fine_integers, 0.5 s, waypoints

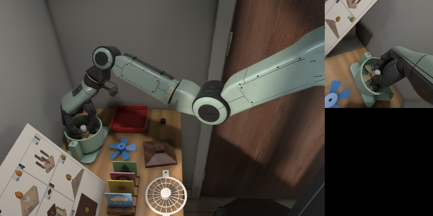R 764 -163 840, 0 0 -100, 91 41 0, 15, tips 20 39 149, 31 74 150, 9 71 150, -13 50 73. Base. Camera 468 411 1426, 3 -76 -65, -100 -4 0
76360,-16269,84035,17023,26372,-14,1480,1979,3881,14852,3111,7396,14990,855,7145,14974,-1328,4960,7256,0,0,0

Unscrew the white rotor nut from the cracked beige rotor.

76484,-16222,84741,17034,26371,-15,15,2034,4318,14749,3073,7191,14933,854,7010,14989,-1330,4962,7246,0,1,5
